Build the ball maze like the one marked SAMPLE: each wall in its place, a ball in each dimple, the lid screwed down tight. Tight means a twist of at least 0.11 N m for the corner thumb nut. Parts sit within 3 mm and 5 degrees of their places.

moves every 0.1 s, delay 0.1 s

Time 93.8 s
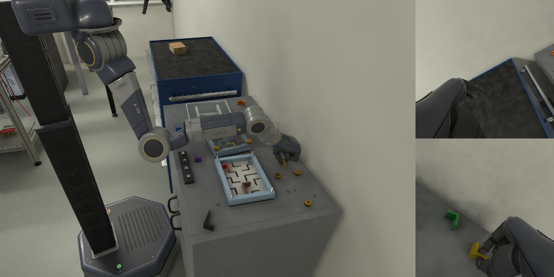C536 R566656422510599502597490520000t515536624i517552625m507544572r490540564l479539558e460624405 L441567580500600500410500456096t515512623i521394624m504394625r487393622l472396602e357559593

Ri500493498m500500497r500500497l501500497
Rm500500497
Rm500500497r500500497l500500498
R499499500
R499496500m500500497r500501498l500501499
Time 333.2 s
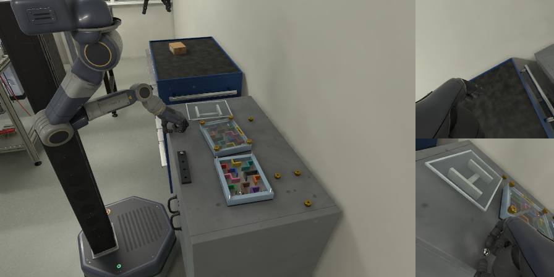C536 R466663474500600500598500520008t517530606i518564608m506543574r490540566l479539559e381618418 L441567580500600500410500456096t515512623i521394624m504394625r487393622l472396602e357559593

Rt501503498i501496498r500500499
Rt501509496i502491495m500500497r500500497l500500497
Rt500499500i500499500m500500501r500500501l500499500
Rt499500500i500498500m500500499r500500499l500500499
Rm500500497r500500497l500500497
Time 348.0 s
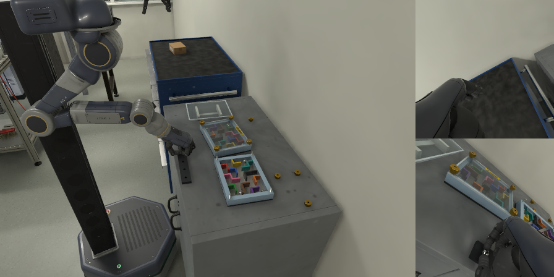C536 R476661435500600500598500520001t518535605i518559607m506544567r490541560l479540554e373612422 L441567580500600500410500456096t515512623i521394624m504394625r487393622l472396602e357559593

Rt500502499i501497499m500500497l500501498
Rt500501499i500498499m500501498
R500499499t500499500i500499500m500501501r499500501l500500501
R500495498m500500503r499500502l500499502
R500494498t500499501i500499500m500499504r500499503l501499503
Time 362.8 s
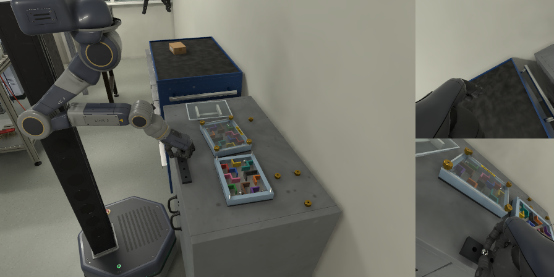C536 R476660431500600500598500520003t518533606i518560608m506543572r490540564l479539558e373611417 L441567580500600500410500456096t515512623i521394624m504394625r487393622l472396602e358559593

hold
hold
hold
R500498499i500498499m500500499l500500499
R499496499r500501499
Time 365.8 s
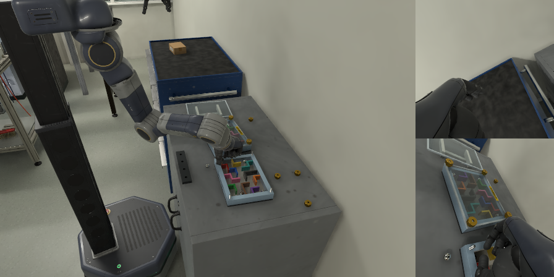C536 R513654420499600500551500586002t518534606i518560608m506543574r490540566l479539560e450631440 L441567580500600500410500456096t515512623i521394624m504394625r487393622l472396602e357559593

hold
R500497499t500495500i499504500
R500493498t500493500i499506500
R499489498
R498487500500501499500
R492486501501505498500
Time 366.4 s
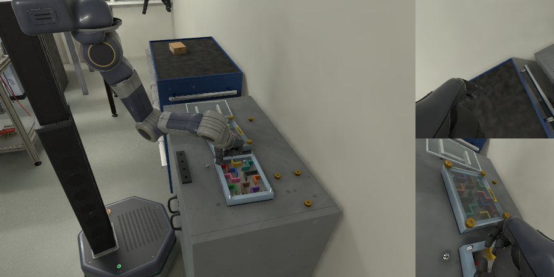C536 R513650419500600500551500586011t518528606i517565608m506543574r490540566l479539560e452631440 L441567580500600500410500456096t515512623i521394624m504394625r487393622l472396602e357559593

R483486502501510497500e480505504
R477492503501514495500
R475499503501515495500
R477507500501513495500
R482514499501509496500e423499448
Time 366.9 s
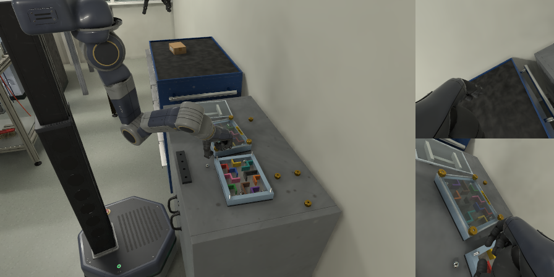C536 R505646421506600500567495574012t518527606i517566608m506543574r490540566l479539560e434634437 L441567580500600500410500456096t515512623i521394624m504394625r487393622l472396602e357559593

R489524500501505498500e441491457
R496533501
R499524501
R499509500501500499500
hold
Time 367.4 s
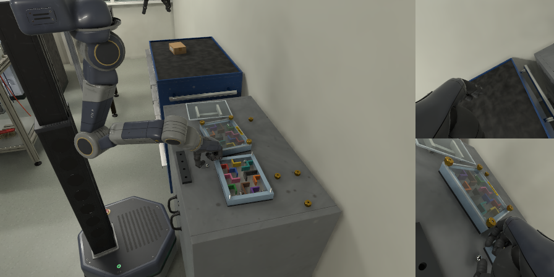C536 R500658422510599501573492568012t518527606i517566608m506543574r490540566l479539560e407632419 L441567580500600500410500456096t515512623i521394624m504394625r487393622l472396602e357559593

hold
R498495497
R496488496
R495481497
R495479498500502500500
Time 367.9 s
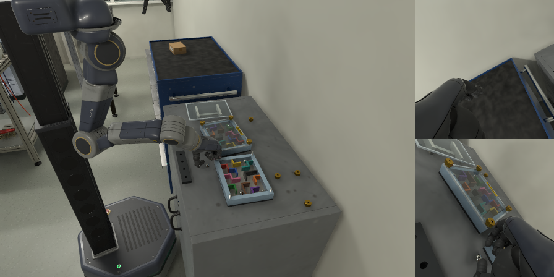C536 R499656421511599501573491568012t518527606i517566608m506543574r490540566l479539560e407632419 L441567580500600500410500456096t515512623i521394624m504394625r487393622l472396602e357559593

R497485499500508501500
R498492499500514501500
R499496499500516501500
R500498499500517501500
R500500499500517501500
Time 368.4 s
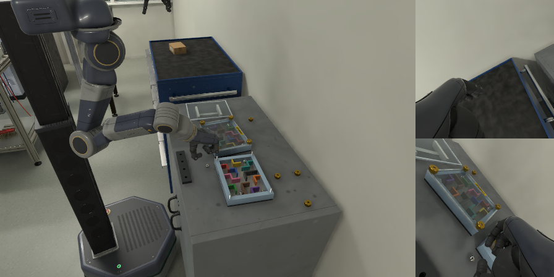C536 R497649421509600499584493554012t518527606i517566608m506543574r490540566l479539560e404631418 L441567580500600500410500456096t515512623i521394624m504394625r487393622l472396602e357559593

R500500499500518500500
R500500499500518500500
R500500499501517501500
R500500499501517500500
R499500499500517500500
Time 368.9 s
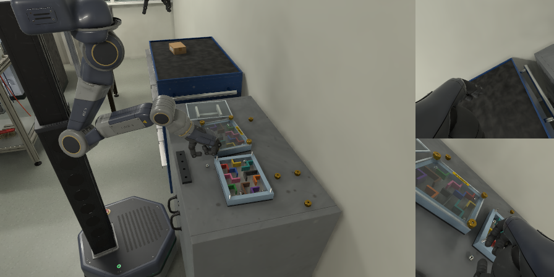C536 R498649421507600497597494523012t518527606i517566608m506543574r490540566l479539560e398628416 L441567580500600500410500456096t515512623i521394624m504394625r487393622l472396602e357559593

R499500498500517501500
R500500499501517501500
R500500499501517501500
R500500498501517501500
R500500498501517500500
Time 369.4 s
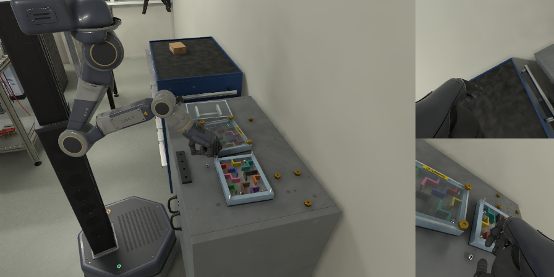C536 R498649420504600496599495490012t518527606i517566608m506543574r490540566l479539560e398628417 L441567580500600500410500456096t515512623i521394624m504394625r487393622l472396602e357559593

R500500499500517500500
R500499499500517500500
R500499499501517501500
R500500499501517501500
R499500499501518500500
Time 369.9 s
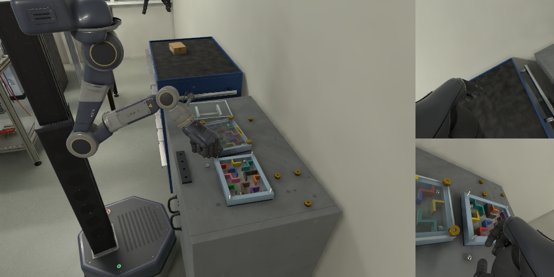C536 R498649420502600496591496459012t518527606i517566608m506543574r490540566l479539560e402630419 L441567580500600500410500456096t515512623i521394624m504394625r487393622l472396602e357559593

R499500499501517500500
R499500499501516501500
R499500499501517501500
R500500498501518500500
R500500498500517500500
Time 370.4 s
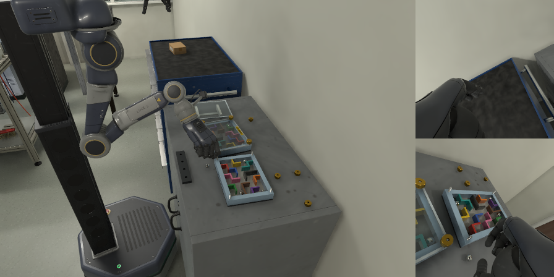C536 R498649420501600497570498429012t518527606i517566608m506543574r490540566l479539560e411633422 L441567580500600500410500456096t515512623i521394624m504394625r487393622l472396602e357559593

R500500499500516500500
R500500500501517500500
R500500499501517501500
R500500499501517500500
R499501499501518500500
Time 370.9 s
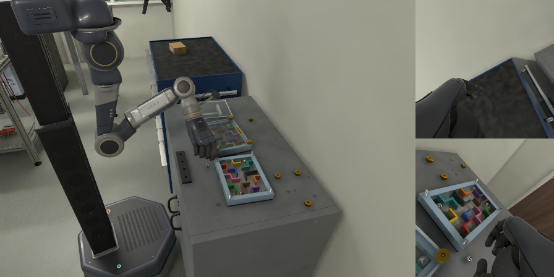C536 R498649420500600498544498410012t518527606i517566608m506543574r490540566l479539560e421635425 L441567580500600500410500456096t515512623i521394624m504394625r487393622l472396602e357559593

R499501498501518500500
R500502498501517500500
R500506498501516500500
R499510498501514500500
R499514498501508500500
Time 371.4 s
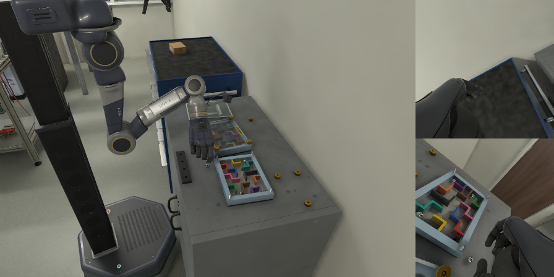C536 R498651420500600500512500401012t518527606i517566608m506543574r490540566l479539560e427635429 L441567580500600500410500456096t515512623i521394624m504394625r487393622l472396602e357559593

R499516499
R499516499
R499515499
R499510499500500500500
hold
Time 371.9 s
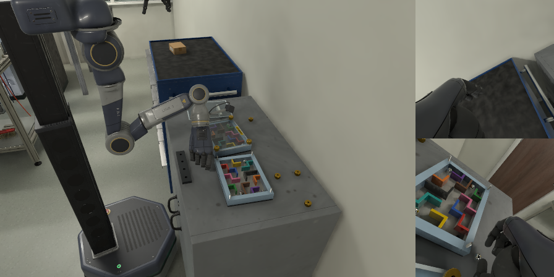C536 R498659420500600500508500400012t518527606i517566608m506543574r490540566l479539560e425635427 L441567580500600500410500456096t515512623i521394624m504394625r487393622l472396602e357559593

hold
hold
R500502502
R501504504
R501505503
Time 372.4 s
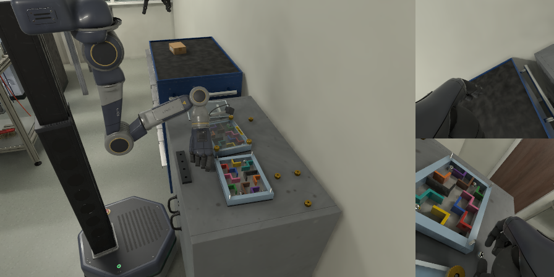C536 R498661421500600500508500400012t518527606i517566608m506543574r490540566l479539560e425635427 L441567580500600500410500456096t515512623i521394624m504394625r487393622l472396602e357559593

R501506501
R500506499
R500505499
R499503499
R499501499
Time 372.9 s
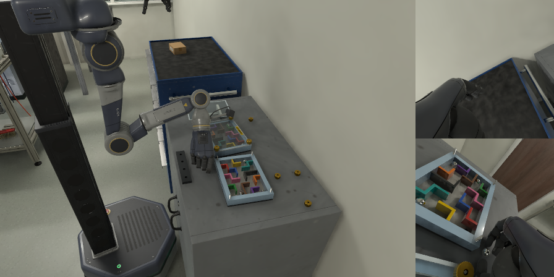C536 R499663421500600500508500400012t518527606i517566608m506543574r490540566l479539560e425635427 L441567580500600500410500456096t515512623i521394624m504394625r487393622l472396602e357559593

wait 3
Rt500504500i501496500
Rt500502500i501497499l500500499
Rt500508497i501492496m500500498r500500498l500500498
Rt500501500i500499500m500501500r499500500l501500500
Rt500505498i500495498m500500499r500500499l500500499
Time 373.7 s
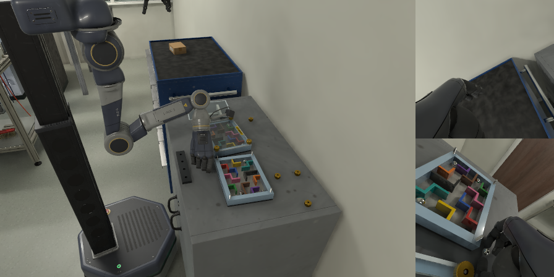C536 R499663421500600500508500400004t518533605i518560606m506543573r490540565l478539559e424635427 L441567580500600500410500456096t515512623i521394624m504394625r487393622l472396602e357559593

R499501499t501506498i501493498m500500497r500500497l500500497
Rt501509496i502490496l501500497
Rm500500497r500500497
R500499499m500500497r500500497l501501498
R500496498t500506498i501493497m500500497l500500498
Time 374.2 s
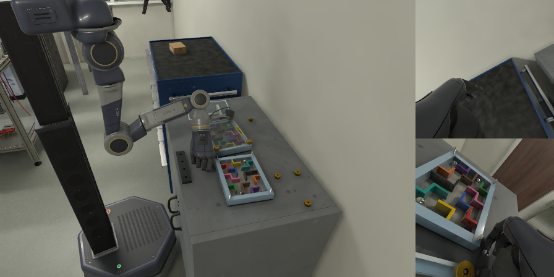C536 R498664421500600500508500400001t518535604i519558606m507543570r490540562l479539556e424635427 L441567580500600500410500456096t515512623i521394624m504394625r487393622l472396602e357559593

R500491498t500504499i500495498m500500497r500500497l500500498
R500486499t500502500i500496499m500500497r500501497l500500498
R499483499t500501500i500497499m500500497
R499485499t500499500i500498499m500501498l500501499
R500489499i500499499m500501501r500501501l500501501
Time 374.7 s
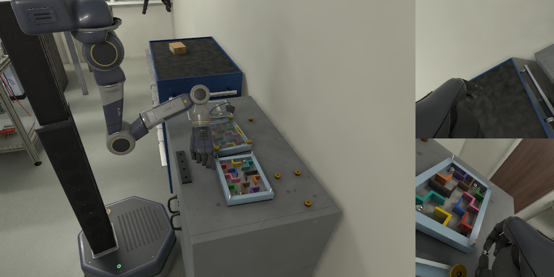C536 R499658421500600500508500400001t518534606i518558607m507544565r490541558l479540553e426635428 L441567580500600500410500456096t515512623i521394624m504394625r487393622l472396602e357559593

R501491498500501500500m500500503r500501502l500500502
R503490497499501500500i500500499m500500504r500500503l500499503e507500508
R503489498t500499500i500499500m500499504r500499503e505499514
R502492500500501500500i500499500m500500503r500499503l500499502e503499519
R506494499500506501500t500501500e512497527
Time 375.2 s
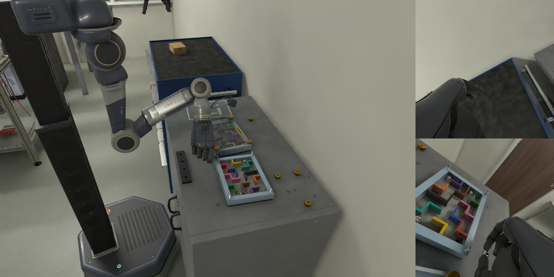C536 R500652421500600500507500400003t518533606i518559607m507543569r490541561l478540556e429635434 L441567580500600500410500456096t515512623i521394624m504394625r487393622l472396602e357559593

R513494498500511502500r499500500e523495533
R518497498500513503500t500501501i500502501m500499504r500500502l501499502e529491532
R520500497500513502500r500500502l500500502e529489530
R519504496500511501500m500500502l500500502e526488527
R515507497500510501500m500501501r500500502e521488523
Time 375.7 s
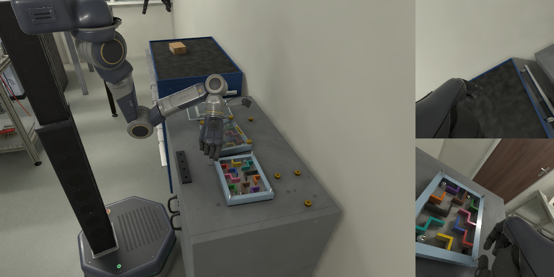C536 R508650420496600500486500401002t518534607i518560608m507543573r490540564l479539558e443630451 L442567580500600500410500456096t515512623i521394624m504394625r487393622l472396602e357559593

R508508498500506501500l501500501e511492514
R502508499e502497506
R499505499e498500502
R499502499
hold
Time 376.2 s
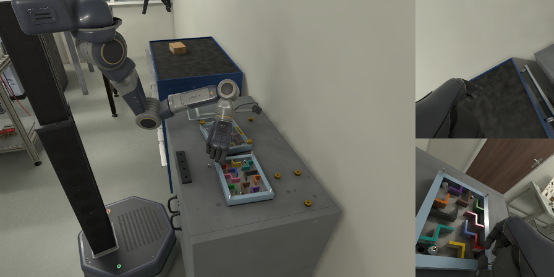C536 R511654420495600501479499402003t518534607i518560608m507544574r490540566l479539559e446628454 L441567580500600500410500456096t515512623i521394624m504394625r487393622l472396602e357559593

hold
R500496499
R499492499e503496508
R499487499e504493513
R500484499e506491515
R499480499500499500500e506491516
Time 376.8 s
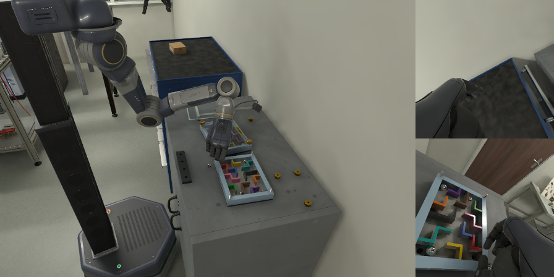C536 R511650420495600501479500402003t518534607i518560608m507544574r490540566l479539559e447626459 L441567580500600500410500456096t515512623i521394624m504394625r487393622l472396602e357559593

R496478500500497500500e503491516
R492483501500493499500e492496511
R488490502500489498500e481502506
R485496503500487498500e474506501
R485499503500487498500e472507498
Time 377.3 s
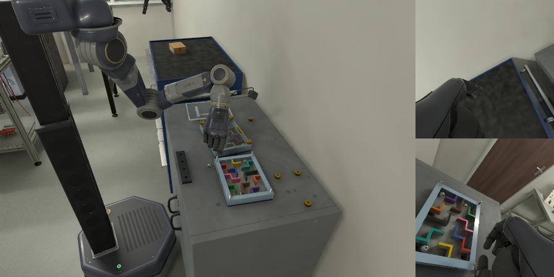C536 R509642421497600500489500401003t518534607i518560608m507544574r490540566l479539559e444624464 L441567580500600500410500456096t515512623i521394624m504394625r487393622l472396602e357559593

R485501503500487498500e471507495
R486501503500488498500e473506493
R491500501500492499500e484504495
hold
R500500499501500500500
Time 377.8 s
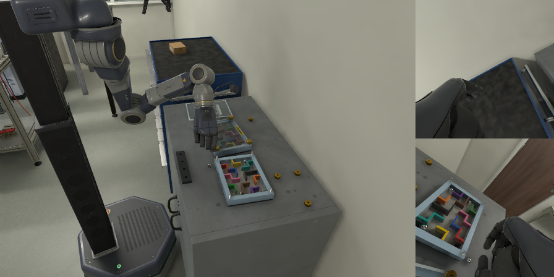C536 R502642423500600500511500401003t518534607i518560608m507544574r490540566l479539559e430628461 L441567580500600500410500456096t515512623i521394624m504394625r487393622l472396602e357559593

hold
hold
Rt500497504i499505506m499500505
Rt500485514i499518515m499502521
Rt501468517i500533516m498522542
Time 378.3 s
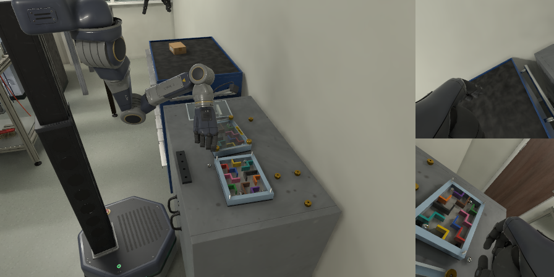C536 R502642423500600501512501401006t518532609i518564613m506543577r490540566l479539559e430627461 L441567580500600500410500456096t515512623i521394624m504394625r487393622l472396602e357559593

Rt500463512i503535509m500555544
Rt499474504i505525501m500553528
Rt497486498i506511498m502536508
Rt497493498i504504499m501517500
hold
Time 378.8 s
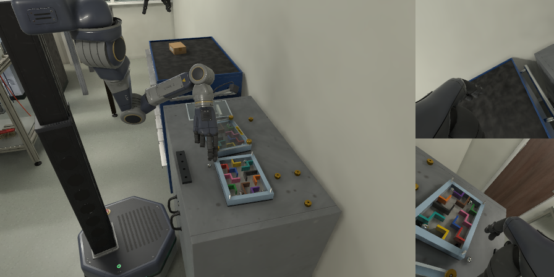C536 R502642423500600501512501401093t517492624i522604625m505598626r490540566l479539559e430627461 L441567580500600500410500456096t515512623i521394624m504394625r487393622l472396602e357559593

hold
hold
R499505499t500512502i500492501m500493500
R499510498t500512501i500488501m500488499
R500512498t500514500i500487500
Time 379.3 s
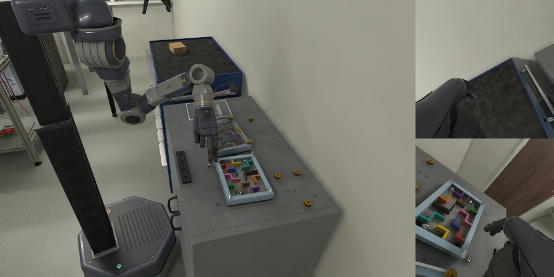C536 R502642423500600501511501401096t515490624i524603625m506605626r490540566l479539559e430628461 L441567580500600500410500456096t515512623i521394624m504394625r487393622l472396602e357559593

R500511499t500510500i500489500m500489500
R500507499t500512500i500489500m500488500
Rt500513500i500488500m500488500
R499500499t500512500i500489500m500488500
Rt500510500i500488500m500488500
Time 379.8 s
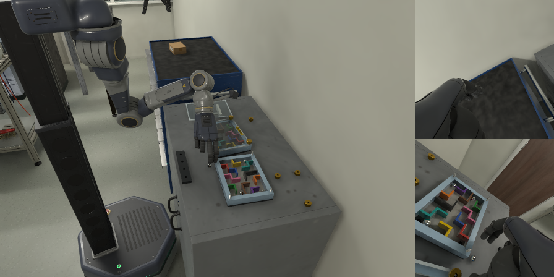C536 R502647423500600501511500401053t515513624i524580625m506583625r490540566l479539559e428629458 L441567580500600500410500456096t515512623i521394624m504394625r487393622l472396602e357559593

Rt500509500i500489500m500488500
Rt500508500i500494500m500493500
Rt500503500i500496500m500495500
Rt500503500m500497500
R499500498500501500500t500504499i500496499m500497499
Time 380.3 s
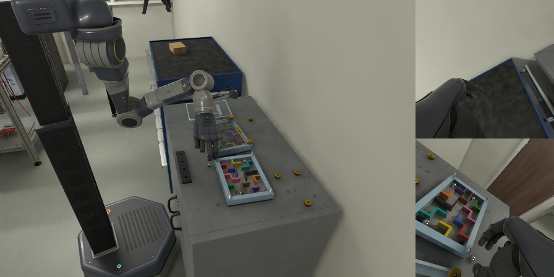C536 R502647423500600501511501401029t515524624i524568626m506569625r490540566l479539559e428629458 L441567580500600500410500456096t515512623i521394624m504394625r487393622l472396602e357559593

R497499496499506500500t500503500i500497500m500496500
R495499495499510500500t501507498i499496499m500497499e505493515
R497499497t502518494i499491497m500492497r500500497l500500498
R499501499t500503500i500498500m500499500r499500500l499500500
R499509499t500507498i500496499m500496499r500500498l500501499e496498502
